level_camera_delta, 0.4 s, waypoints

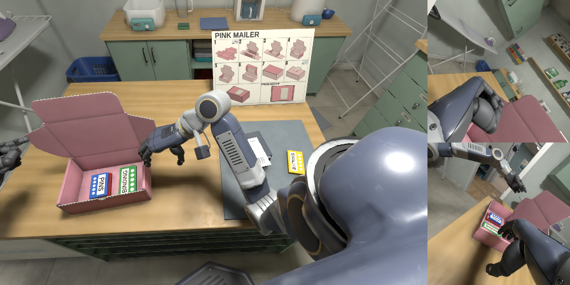R -142 489 310, -16 99 -1, -98 -16 -10, 73, tips 15 3 124, 21 91 125, 4 91 125, -13 91 122, -28 92 108. L -473 393 309, 56 6 83, 83 -12 -55, 0, tips 21 -44 80, 17 -47 124, 6 -44 74, -10 -40 66, -23 -39 60. Base. Head -32 52. Camera 1470, 0 79 62, 100 0 0

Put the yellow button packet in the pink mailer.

R646501534500512503501t500500500i500500500m500500500r500500500l500500500 L500500500t501499500i500499500m500500500r500500500l500500500 B500500500 E500500
